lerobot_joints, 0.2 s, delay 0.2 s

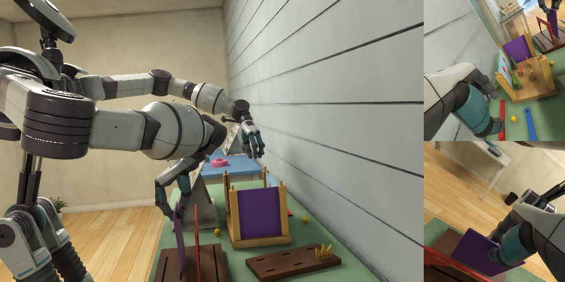R joints 82 57 -84 111 104 -104 -124, 469 -280 950, 1 0 -100, -100 0 -1, 0, tips 21 48 153, 30 67 154, 6 68 154. L joints 114 47 -125 72 -23 47 98, 795 297 1004, 4 -13 -99, -30 94 -14, 44, tips 21 -25 153, 29 -90 154, 6 -90 154. Torso joints 535. Base. Camera 555 -1224 1252, 4 99 -11, 100 -5 -9
{"right_j1.pos": 82.1, "right_j2.pos": 57.1, "right_j3.pos": -84.1, "right_j4.pos": 111.0, "right_j5.pos": 104.2, "right_j6.pos": -103.6, "right_j7.pos": -124.0, "right_grip.pos": 0, "right_thumb_x.pos": 21.2, "right_thumb_y.pos": 48.0, "right_thumb_z.pos": 153.0, "right_index_x.pos": 30.0, "right_index_y.pos": 67.3, "right_index_z.pos": 154.5, "right_middle_x.pos": 5.6, "right_middle_y.pos": 67.9, "right_middle_z.pos": 154.2, "left_j1.pos": 113.6, "left_j2.pos": 47.0, "left_j3.pos": -125.4, "left_j4.pos": 71.7, "left_j5.pos": -23.4, "left_j6.pos": 47.3, "left_j7.pos": 97.5, "left_grip.pos": 37, "left_thumb_x.pos": 21.2, "left_thumb_y.pos": -25.3, "left_thumb_z.pos": 153.0, "left_index_x.pos": 29.5, "left_index_y.pos": -89.9, "left_index_z.pos": 154.3, "left_middle_x.pos": 5.6, "left_middle_y.pos": -90.3, "left_middle_z.pos": 154.2, "t1.pos": 534.9, "forward.pos": 0.0, "left.pos": 0.0, "turn_left.pos": 0.0}

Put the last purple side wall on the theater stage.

{"right_j1.pos": 86.1, "right_j2.pos": 58.2, "right_j3.pos": -81.7, "right_j4.pos": 113.7, "right_j5.pos": 109.5, "right_j6.pos": -107.5, "right_j7.pos": -120.8, "right_grip.pos": 0, "right_thumb_x.pos": 22.3, "right_thumb_y.pos": 59.7, "right_thumb_z.pos": 149.2, "right_index_x.pos": 29.3, "right_index_y.pos": 59.5, "right_index_z.pos": 151.7, "right_middle_x.pos": 6.2, "right_middle_y.pos": 64.1, "right_middle_z.pos": 152.5, "left_j1.pos": 113.5, "left_j2.pos": 47.0, "left_j3.pos": -125.4, "left_j4.pos": 71.6, "left_j5.pos": -23.4, "left_j6.pos": 47.3, "left_j7.pos": 97.5, "left_grip.pos": 37, "left_thumb_x.pos": 21.3, "left_thumb_y.pos": -25.4, "left_thumb_z.pos": 153.0, "left_index_x.pos": 29.4, "left_index_y.pos": -89.2, "left_index_z.pos": 154.4, "left_middle_x.pos": 5.7, "left_middle_y.pos": -90.4, "left_middle_z.pos": 154.1, "t1.pos": 535.1, "forward.pos": -0.1, "left.pos": -0.1, "turn_left.pos": 0.0}
